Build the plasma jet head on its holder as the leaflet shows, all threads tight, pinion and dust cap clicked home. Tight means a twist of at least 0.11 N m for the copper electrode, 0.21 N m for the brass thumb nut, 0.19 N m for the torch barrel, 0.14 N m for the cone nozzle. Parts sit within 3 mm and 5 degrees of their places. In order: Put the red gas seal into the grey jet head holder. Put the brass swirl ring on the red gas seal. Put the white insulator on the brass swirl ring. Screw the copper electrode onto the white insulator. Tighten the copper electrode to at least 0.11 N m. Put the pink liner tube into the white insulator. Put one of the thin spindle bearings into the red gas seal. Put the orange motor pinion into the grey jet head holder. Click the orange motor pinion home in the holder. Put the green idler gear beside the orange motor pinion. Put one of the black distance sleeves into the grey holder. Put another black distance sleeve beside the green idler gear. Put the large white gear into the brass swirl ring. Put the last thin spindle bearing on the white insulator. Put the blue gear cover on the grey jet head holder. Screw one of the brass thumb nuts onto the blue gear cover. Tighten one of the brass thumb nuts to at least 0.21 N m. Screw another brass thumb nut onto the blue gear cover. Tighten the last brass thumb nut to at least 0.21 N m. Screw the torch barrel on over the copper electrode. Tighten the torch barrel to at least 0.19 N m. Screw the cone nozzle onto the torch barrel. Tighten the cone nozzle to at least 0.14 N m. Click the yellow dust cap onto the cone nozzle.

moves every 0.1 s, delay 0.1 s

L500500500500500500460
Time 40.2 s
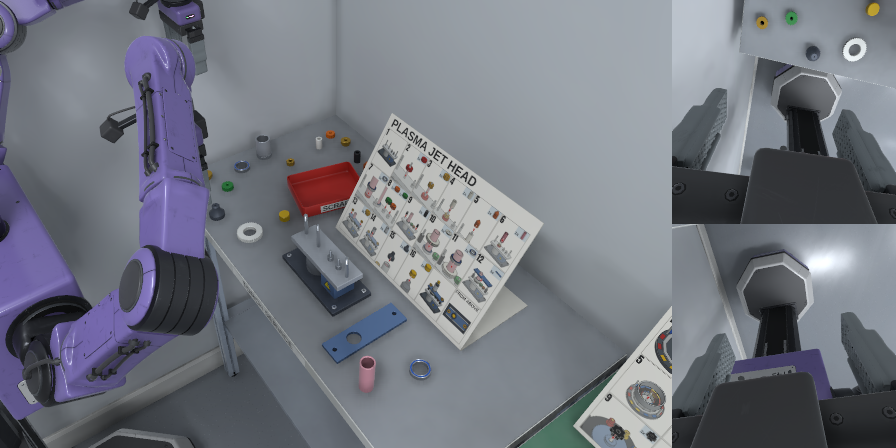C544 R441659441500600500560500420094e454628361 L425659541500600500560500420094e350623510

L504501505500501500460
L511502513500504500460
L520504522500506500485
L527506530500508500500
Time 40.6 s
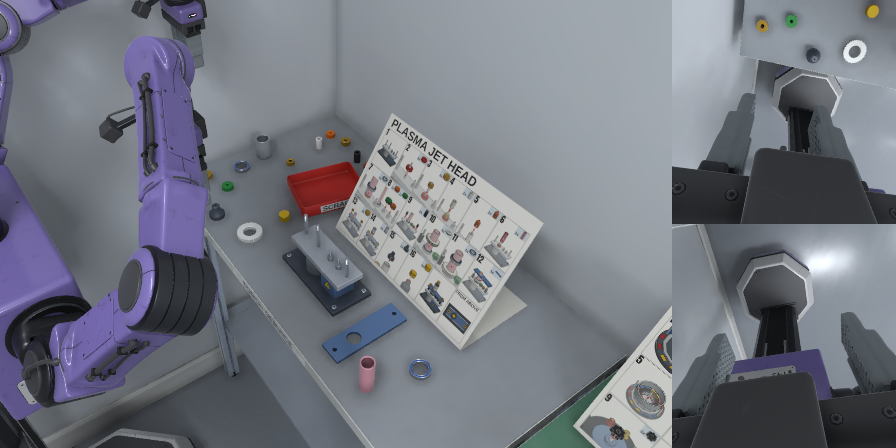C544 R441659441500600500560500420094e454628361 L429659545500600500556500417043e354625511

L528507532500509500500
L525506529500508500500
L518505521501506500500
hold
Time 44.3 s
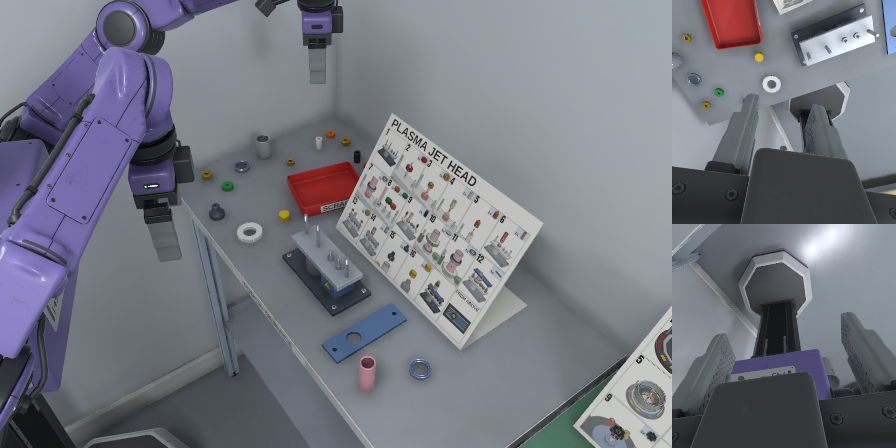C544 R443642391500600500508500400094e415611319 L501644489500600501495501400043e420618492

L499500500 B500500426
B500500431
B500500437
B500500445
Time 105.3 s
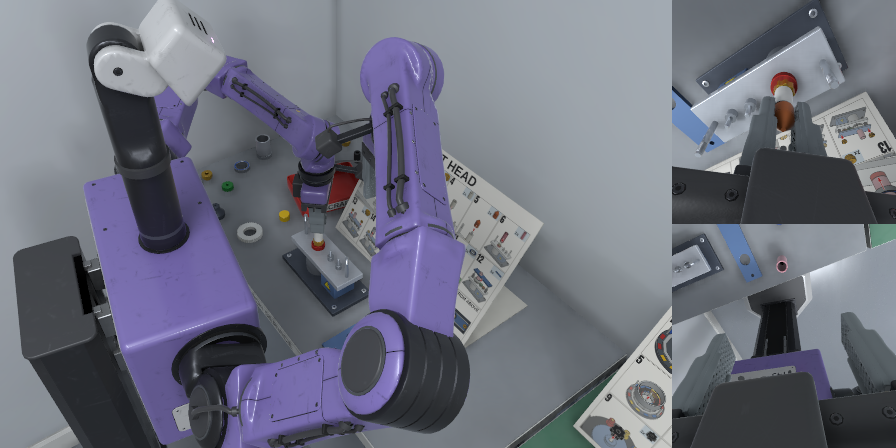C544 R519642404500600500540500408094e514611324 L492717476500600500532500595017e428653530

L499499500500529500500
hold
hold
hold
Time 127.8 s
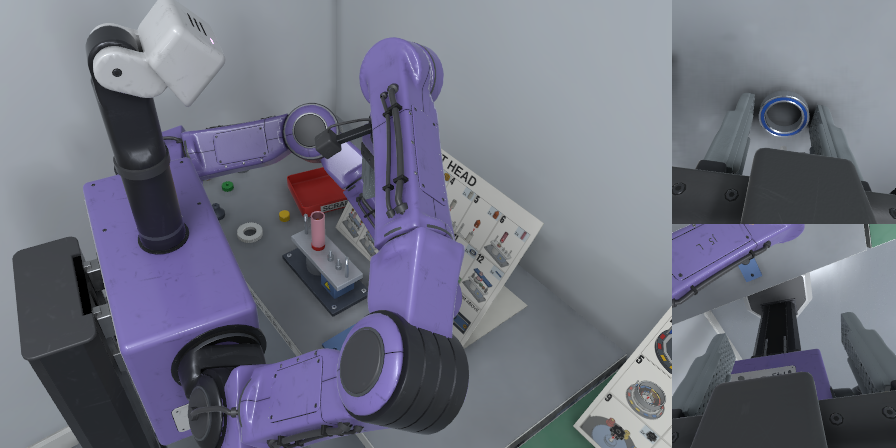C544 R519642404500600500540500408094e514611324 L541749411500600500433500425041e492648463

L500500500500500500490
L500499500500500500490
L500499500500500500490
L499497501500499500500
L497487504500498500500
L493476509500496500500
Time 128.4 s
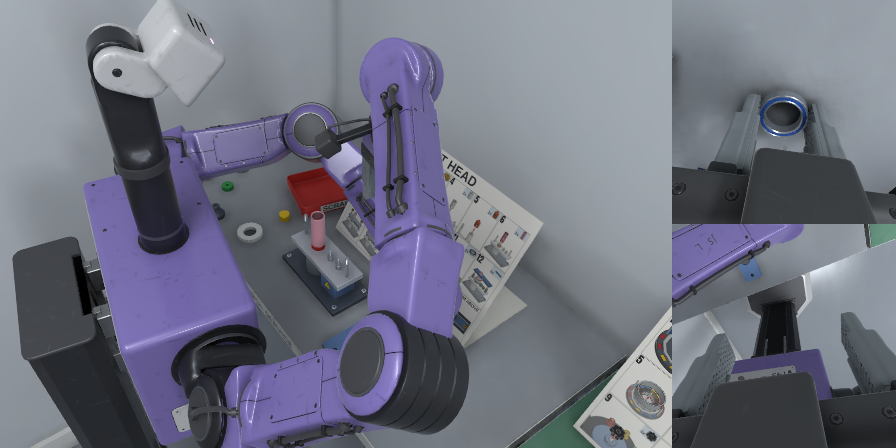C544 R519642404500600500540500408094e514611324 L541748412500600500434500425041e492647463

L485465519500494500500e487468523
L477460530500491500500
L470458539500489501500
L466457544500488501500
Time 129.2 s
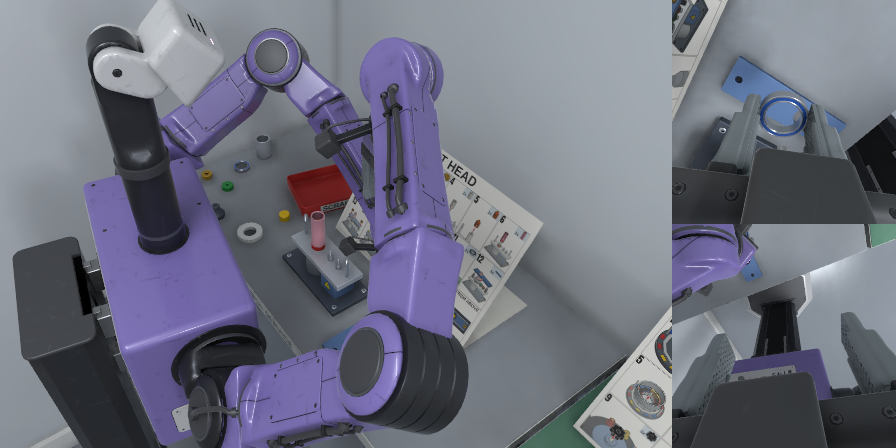C544 R519642404500600500540500408094e514611324 L524723434501600499452500412041e474622484

L463458547500488501500e447471537
L463460548501488501500e443475535
L462463548501488501500e440481534
L460467550501488502500
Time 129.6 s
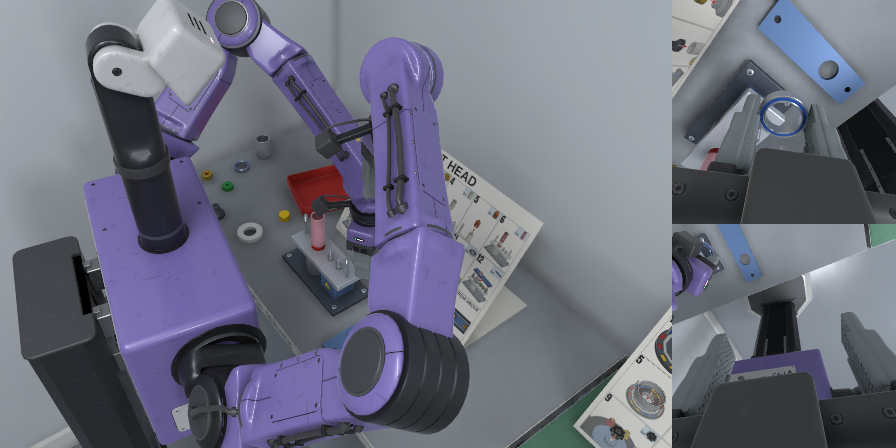C544 R519642404500600500540500408094e514611324 L512709451501600500466500406041e457613496

L460470552500487501500
L459474553500487501500
L460484552500488501500e436507531
L461496548500489502500e444521535
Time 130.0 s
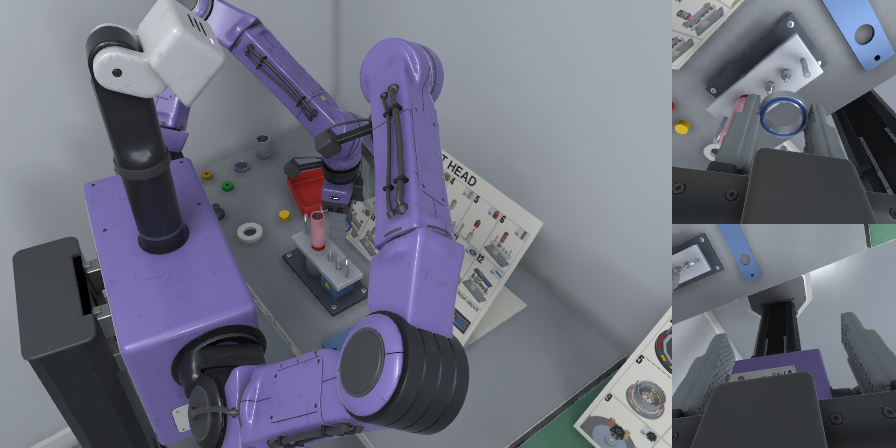C544 R519642404500600500540500408094e514611324 L499701468501600499479499402041e435612506

L469510538501490502500e462525531
L479519526501492501500
L489517515
hold
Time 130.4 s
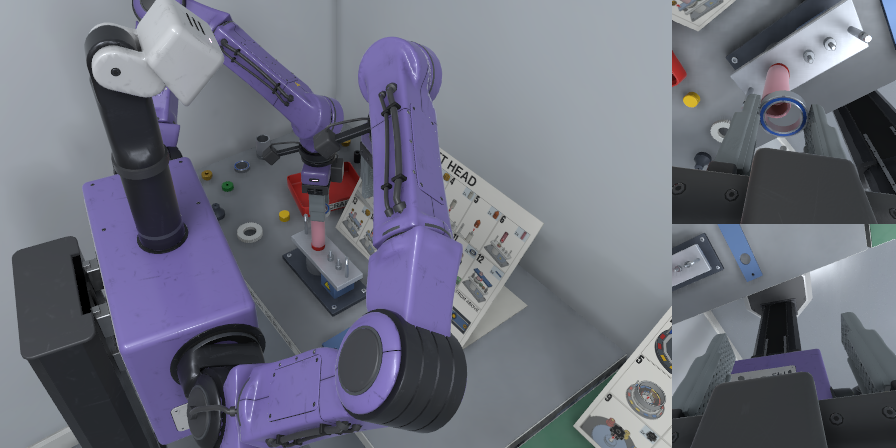C544 R519642405500600500540500408094e514611324 L493706476500600500487500401041e425618514

L498504502
hold
hold
hold
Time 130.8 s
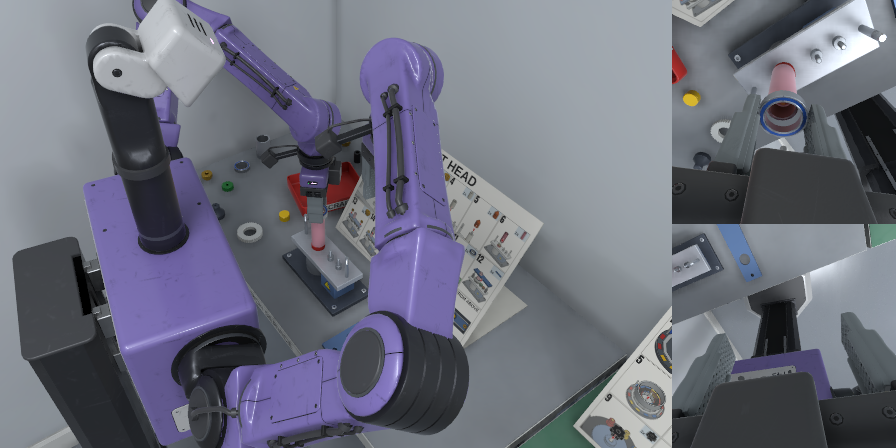C544 R519642404500600500540500408094e514611324 L492707476500600500487500401041e425619515

L500502501500500502500
L500504501500500503500
L500507500
L500508500
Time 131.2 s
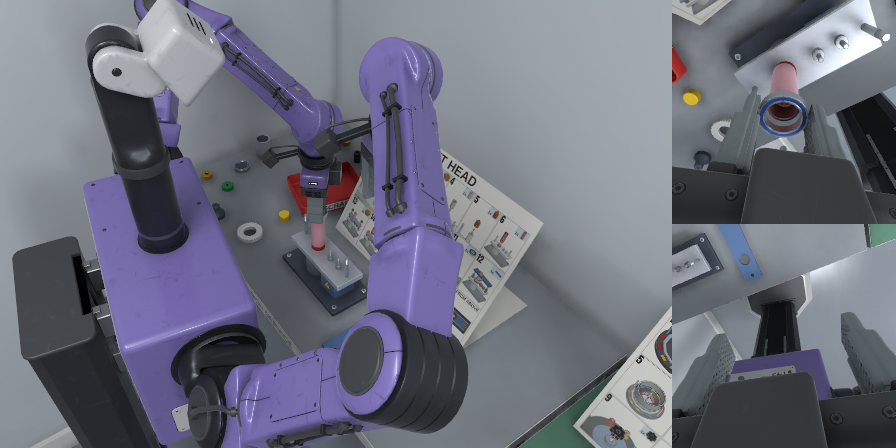C544 R519642404500600500540500408094e514611324 L492708476498600500487500401041e427619514

hold
hold
hold
hold
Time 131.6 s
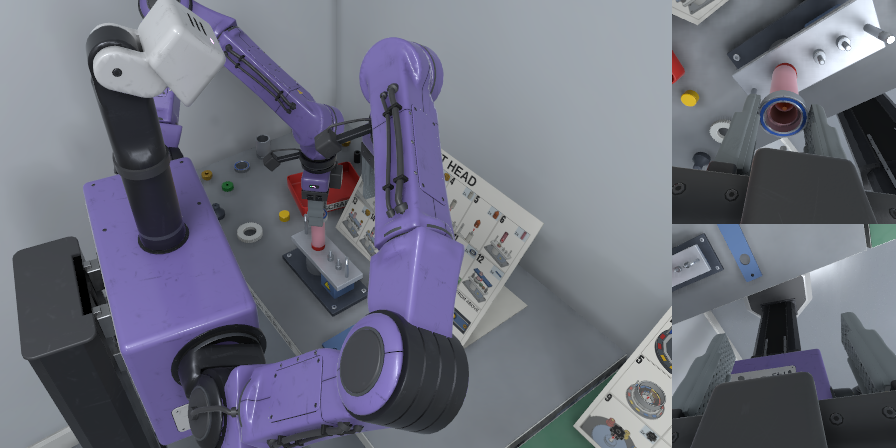C544 R519642404500600500540500408094e514611324 L492709477498600500487500401041e427619514

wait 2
L500509500
L500519500
L500531500
L500538500e522510504
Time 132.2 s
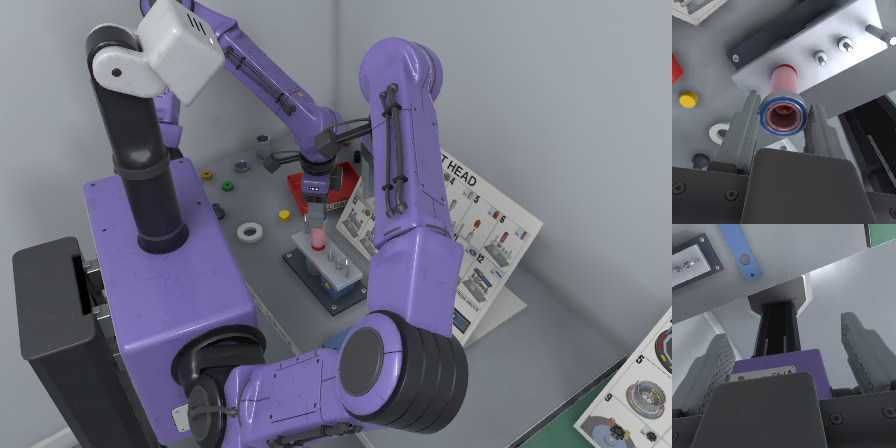C544 R519642404500600500540500408094e514611324 L492713476497600500487500401041e430620515

L500541500e524512504
L500540499500500500500e524513504
L499533499
L499525499
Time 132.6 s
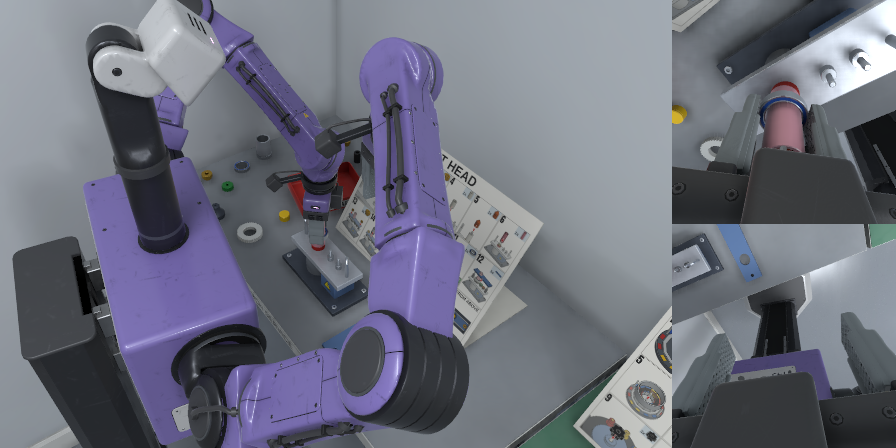C544 R519642404500600500540500408094e514611324 L492725476497600500487500401041e438623516

L499515500
L500508500
hold
hold
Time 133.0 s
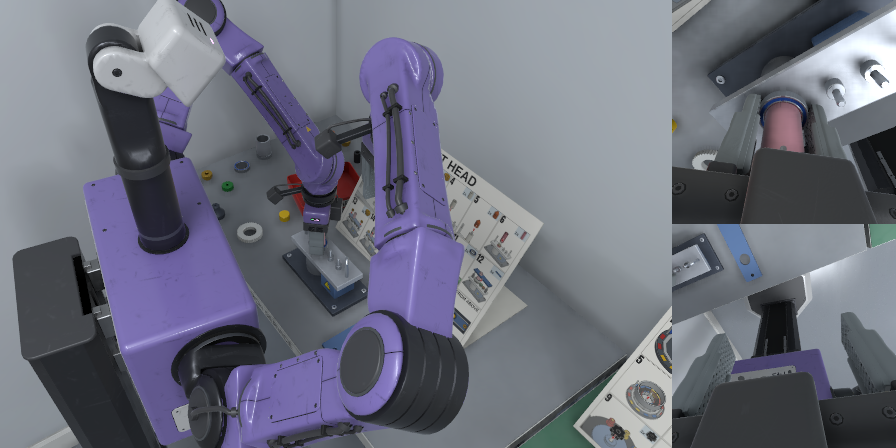C544 R519642404500600500540500408094e514611324 L492730476497600500487500401041e440624516

hold
hold
L500501500500500500511
hold
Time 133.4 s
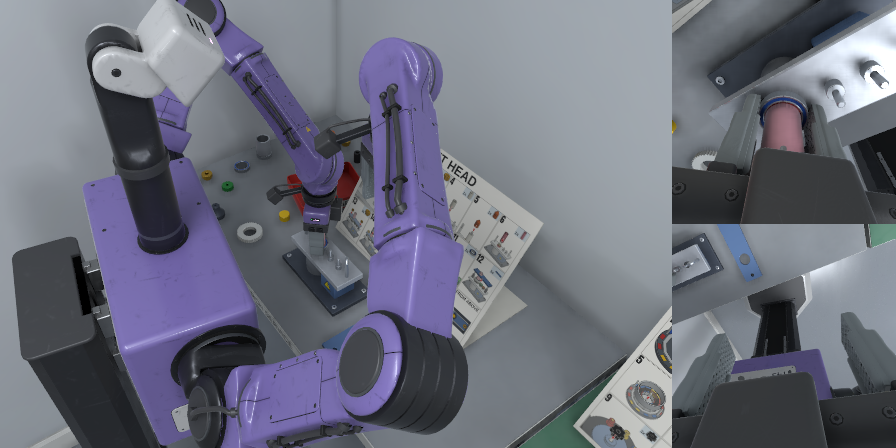C544 R519642404500600500540500408094e514611324 L492730476498600500487500401051e440624516

hold
hold
L499493500
L500479500500498500500
L500460501500495499500e473488498
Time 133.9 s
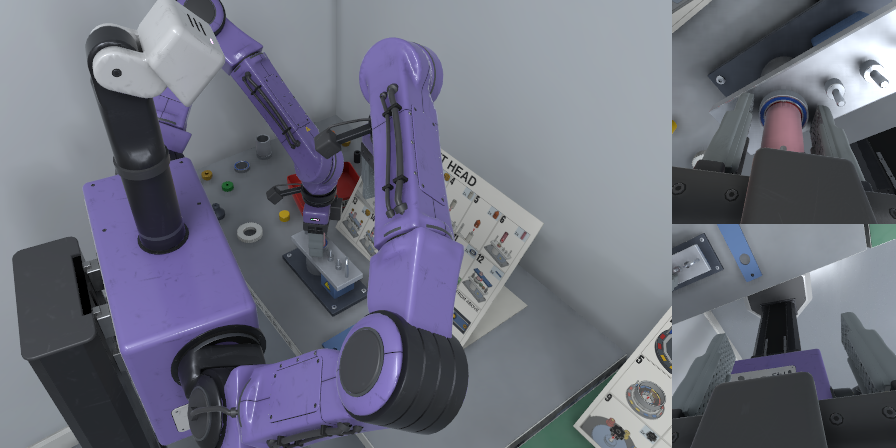C544 R519642404500600500540500408094e514611324 L492728476498600500488500401052e438624516

L501443501500492497500e461484496
L501436504500489496500e455486497
L501436509500488495500e455496501
L501448523500488496500e457515513
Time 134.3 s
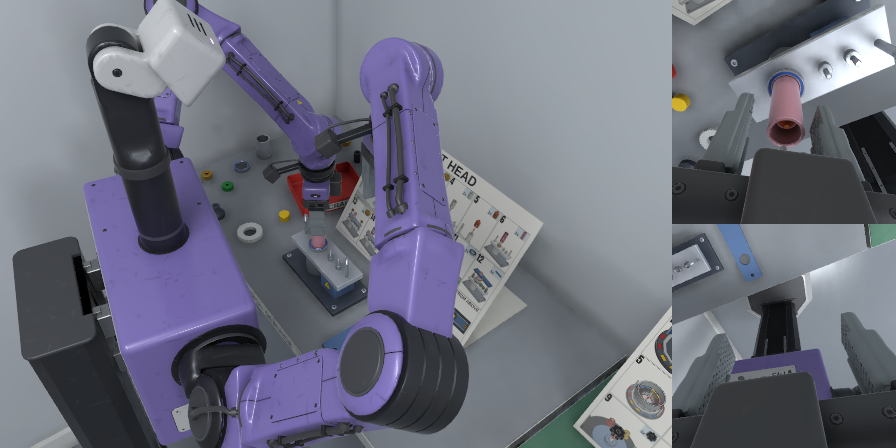C544 R519642404500600500540500408094e514611324 L493710478502600500498500400052e425620515

L503465541500488496500e459538526
L504486558500487496500e463557532
L504503569500486495500e467571532
L504516574501486495500e472573526
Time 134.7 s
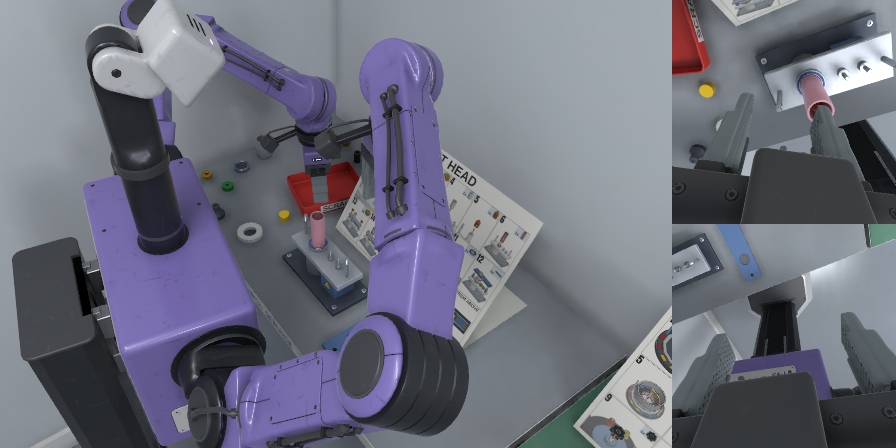C544 R519642404500600500540500408094e514611324 L494702492507600500511499401052e413634524

L503522575502485495500e474568518
L503526575502485495500
L502527575503485495500
L502527575503485495500
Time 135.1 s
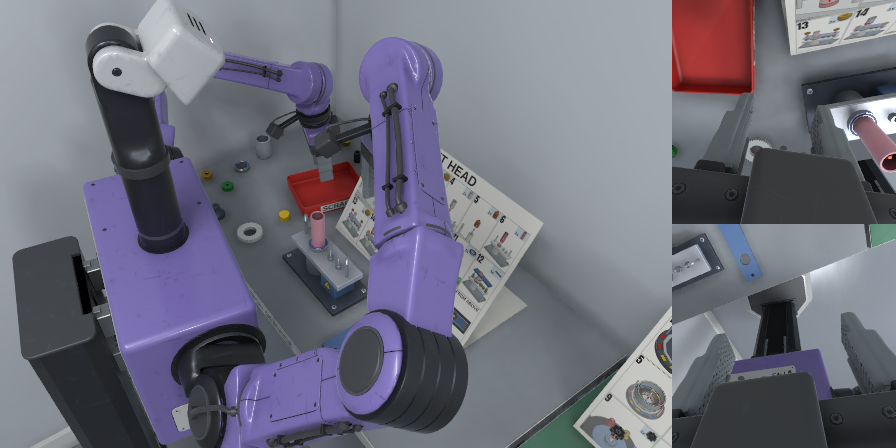C544 R519642404500600500540500408094e514611324 L496710518514599503528499404052e406653529

L502527576503486495500
L503527576503486495500
L503527576503486495500
L503527576504485495500
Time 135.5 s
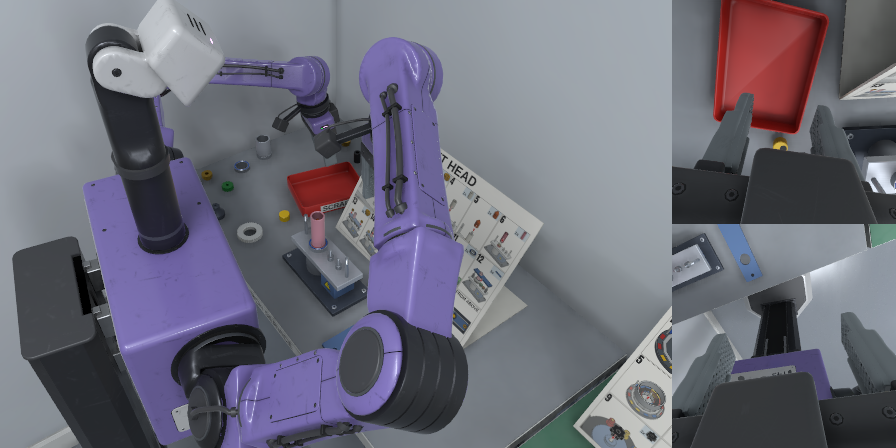C544 R519642404500600500540500408094e514611324 L497718542518598507542499409052e404658529

L503527575504485495500
L503526576504486495500
L503526576504486495500
L503526577505486495500
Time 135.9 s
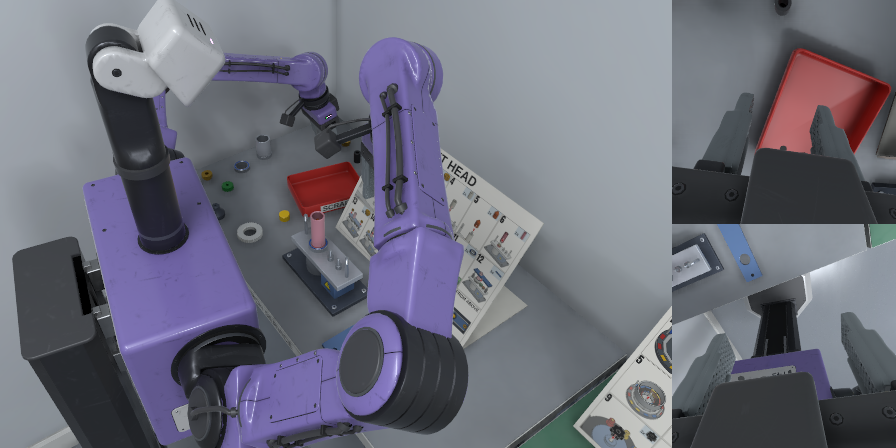C544 R519642404500600500540500408094e514611324 L498725562521597512554499416052e408655529

L503526576505486495500
L503525576505486496500
L503524574505486496500
L503523567505487496500
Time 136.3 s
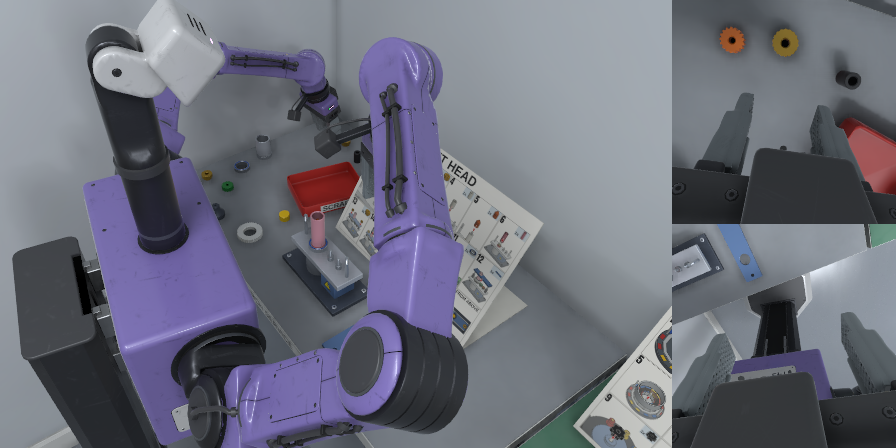C544 R519642404500600500540500408094e514611324 L499734585522596519566499425052e421653530

L503523555505489496500
L502519539504492497500
L501512523
hold
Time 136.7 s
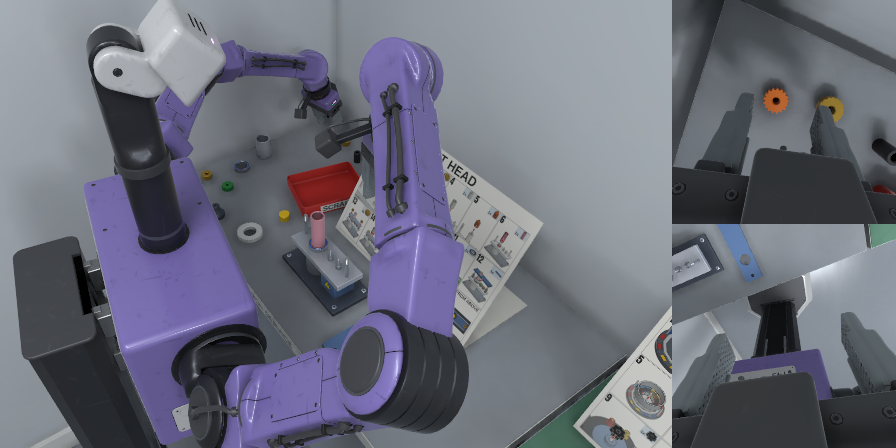C544 R519642404500600500540500408094e514611324 L500740600523594525574499432052e432658530

hold
hold
hold
hold
hold
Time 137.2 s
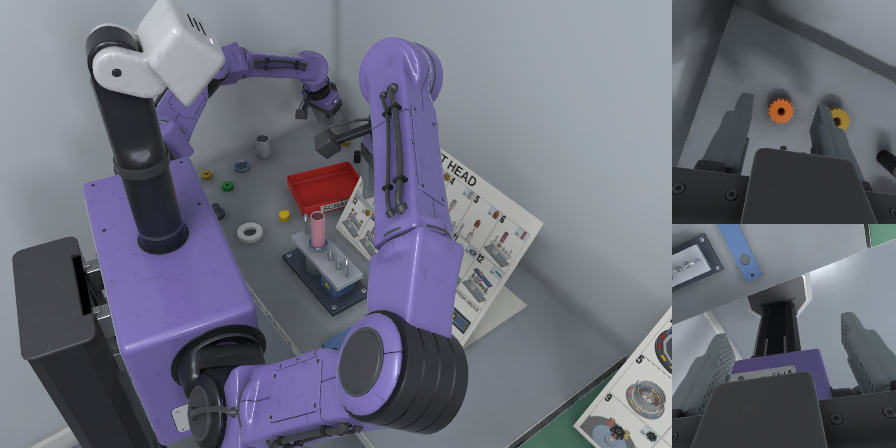C544 R519642404500600500540500408094e514611324 L500740601524594526574500433052e433658530

hold
L499500500
hold
L499500500
hold
hold
L499500499500500500488
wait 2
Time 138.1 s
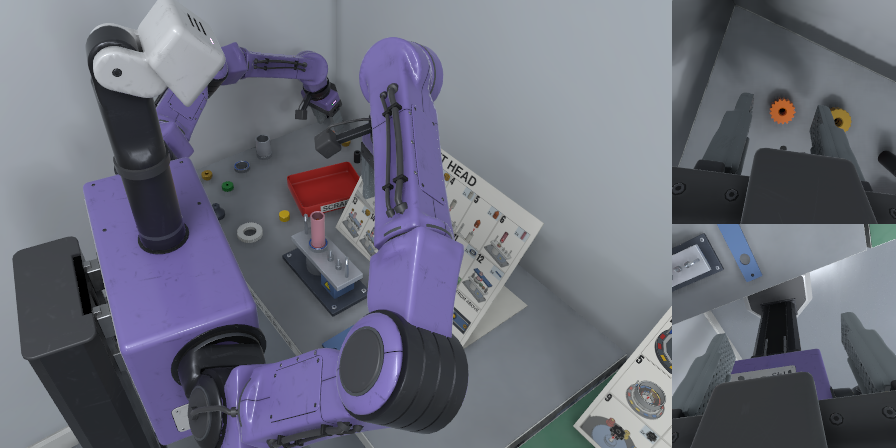C544 R519642404500600500540500408094e514611324 L500740601524594526574500433040e433658530

hold
L501504500
L501513500
L501519500
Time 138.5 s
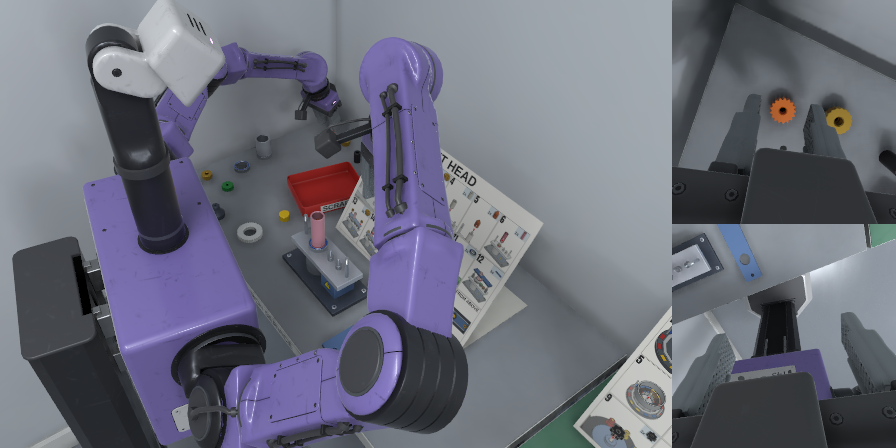C544 R519642404500600500540500408094e514611324 L500742601524594525574500433040e433659530

L500522500
L501517500
L500510500501500500500
L500504500
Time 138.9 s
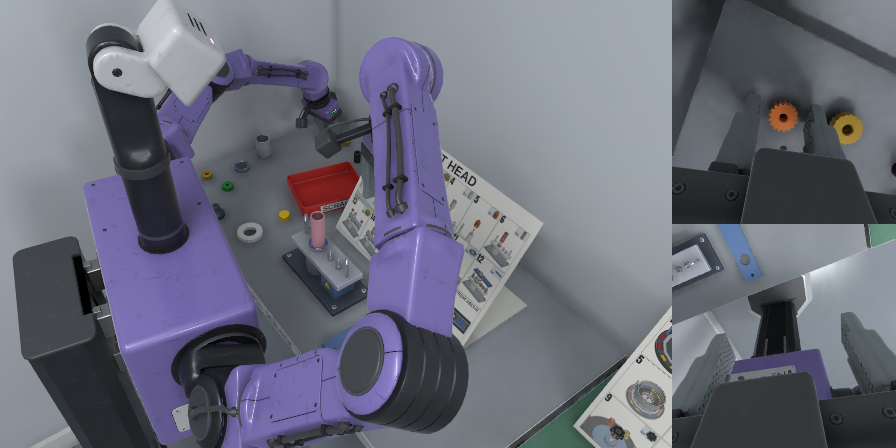C544 R519642404500600500540500408094e514611324 L500748601524594526574500433040e435662530

hold
hold
hold
L500500500500500500461
hold
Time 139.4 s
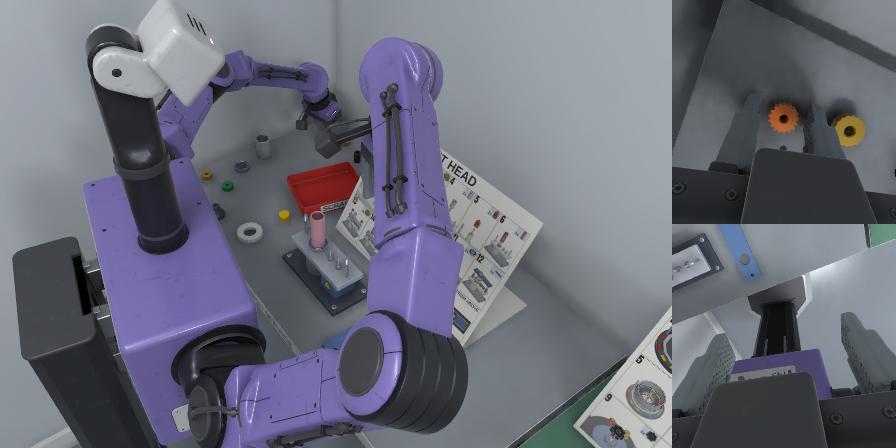C544 R519642404500600500540500408094e514611324 L500748601523594526574500433040e435661530

hold
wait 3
L500498499
L500486496500498500500e491492501
L500473490500496500500e483482501
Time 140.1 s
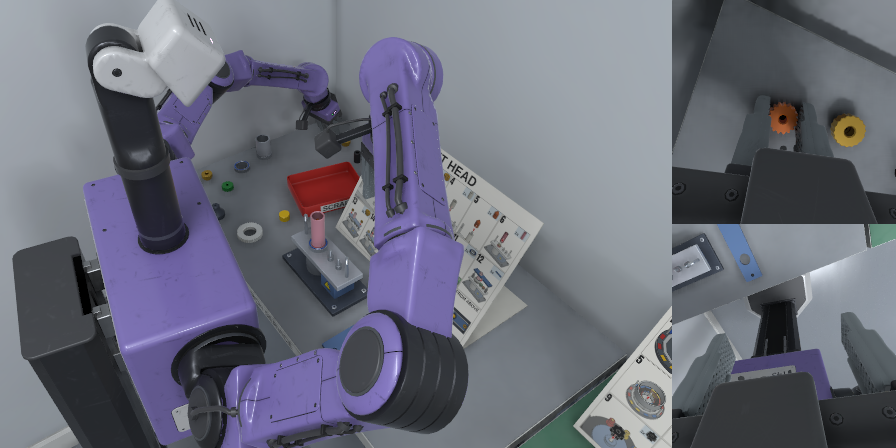C544 R519642404500600500540500408094e514611324 L500748601523594526574500433025e435661530

L501464476500493500500e473474501
L501463460500491500500e467469499
L502467445499489500500e466471498
L502471436499488500500
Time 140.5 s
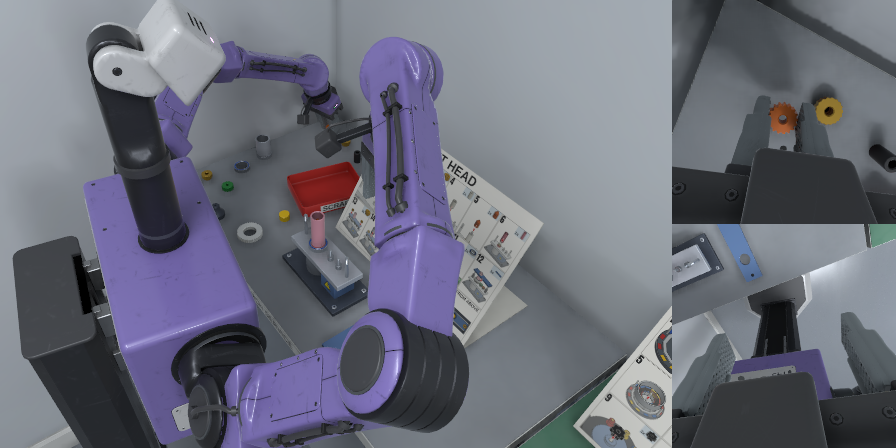C544 R519642404500600500540500408094e514611324 L500737593522593528579500438025e425652530

L501475431499487500500
L501477429500487500500
L501477429500487500500e483481494
L501477429500487501500e490479493
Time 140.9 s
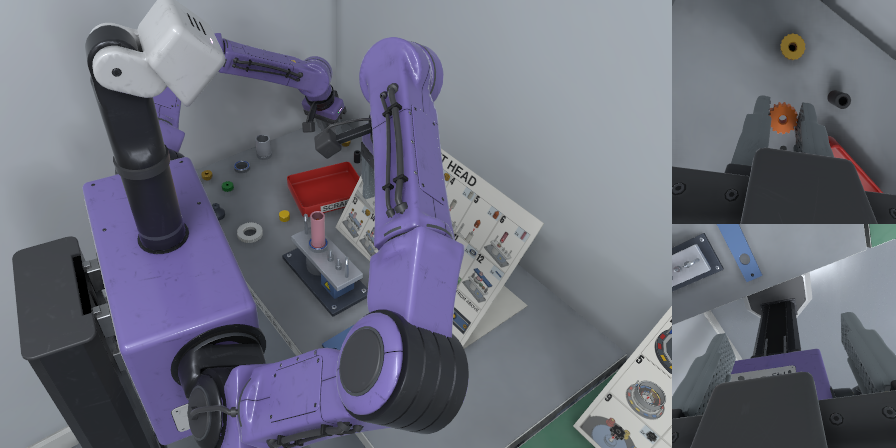C544 R519642404500600500540500408094e514611324 L501729572518593531586499450025e417645528

L501477429499487501500
L501477428499487501500
L501477428499487501500e510466487
L501477428500487501500e515464484
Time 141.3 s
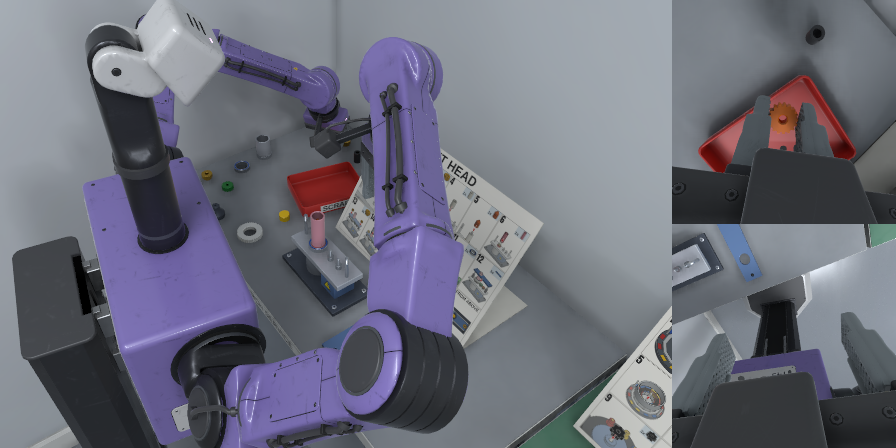C544 R519642404500600500540500408094e514611324 L501721547513593533593499464025e417636525

L500477429500487501500
L500477428500487501500
L500478428499487501500e525460474
L501478428499487500500e527461471
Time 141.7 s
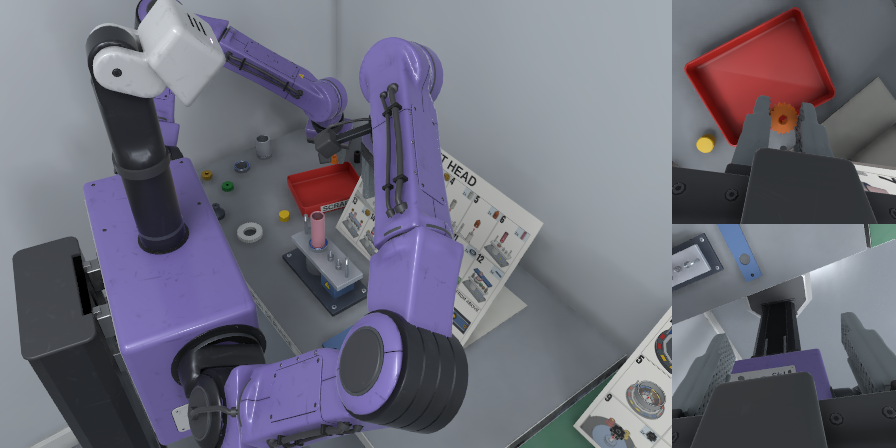C544 R519642404500600500540500408094e514611324 L502714527509593535597500475025e423624518

L501478428499487500500e527463468
L501478428499487500500e528464463
L500478427499487501500e528466460
L500478427499488501500e527468457
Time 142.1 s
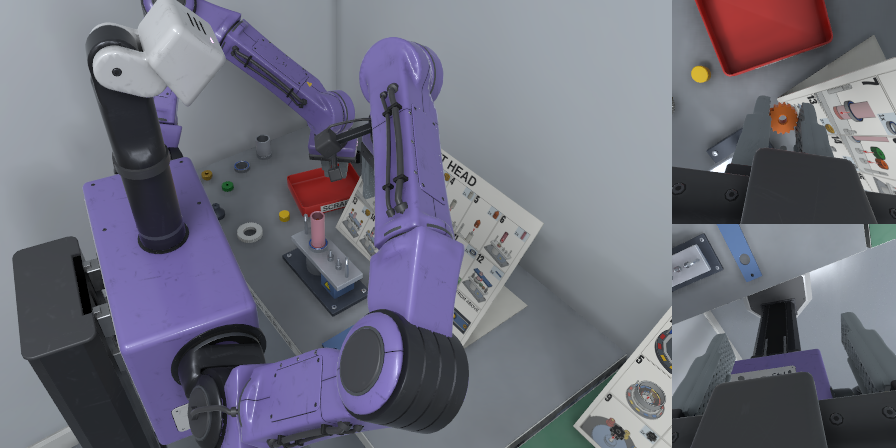C544 R519642404500600500540500408094e514611324 L502706502504593535600499491025e432612507

L501480427499488501500e527471454
L501486427499487501500e528476453
L501500430499487501500e534483454
L501516436499487500500e540491456
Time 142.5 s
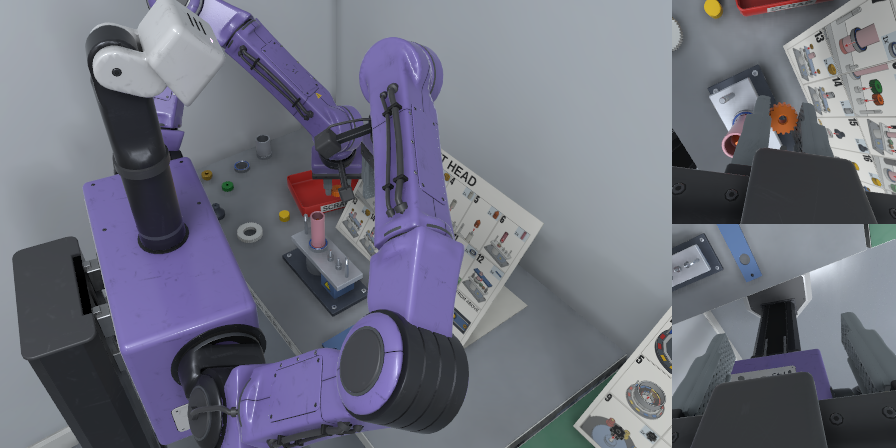C544 R519642404500600500540500408094e514611324 L502701480499593536600500505025e441604493

L500535446499488500500
L500549456499488500500e548502452
L499551468499490500500e543505451
L500544477499492500500e534505455
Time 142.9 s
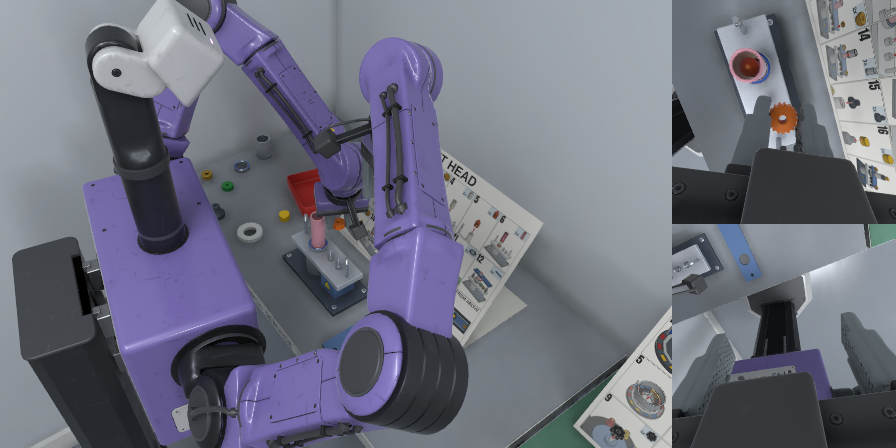C544 R519642404500600500540500408094e514611324 L502713465494593536598500518025e455603478

L500529486e521505469
L499516493
hold
hold
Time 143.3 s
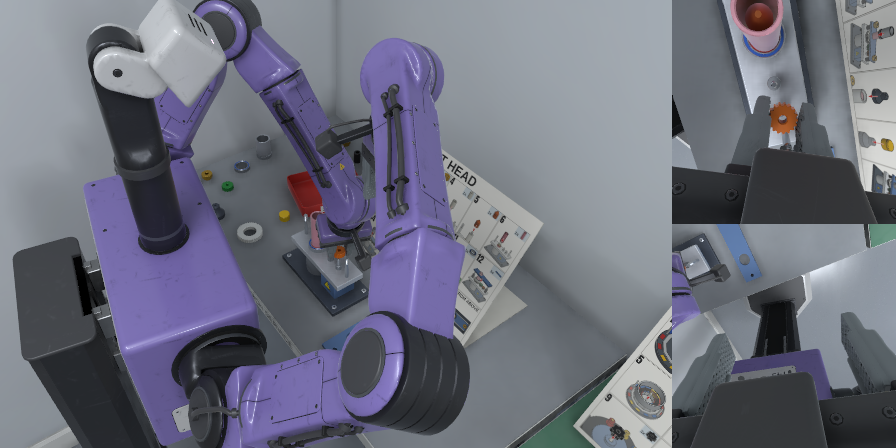C544 R519642404500600500540500408094e514611324 L502720462492593535598500522025e460605470

hold
hold
hold
hold
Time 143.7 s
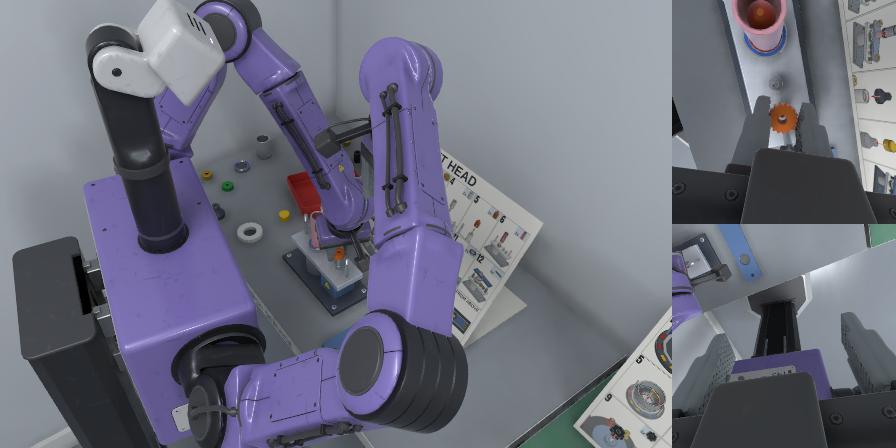C544 R519642404500600500540500408094e514611324 L502721462492594534598500522025e460605470

L501500500
hold
hold
hold
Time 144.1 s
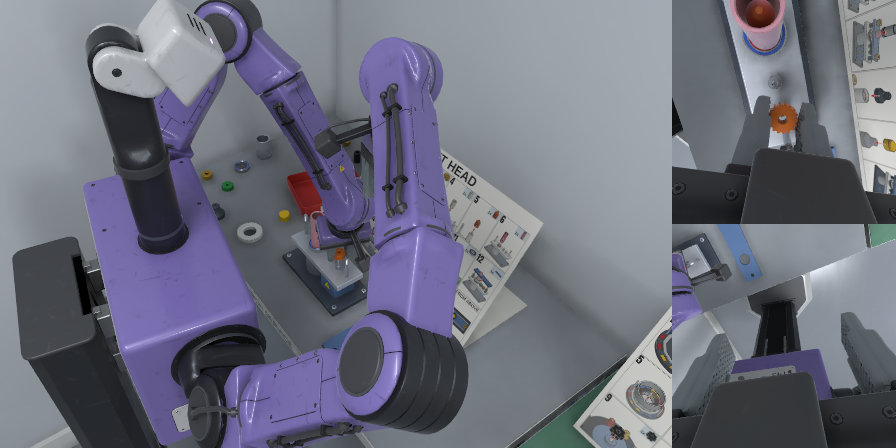C544 R519642404500600500540500408094e514611324 L503721462492594534598500522025e460605470

L500499499
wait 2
L500500500
L500502500
L500505500e503500493
L499508499e504500489
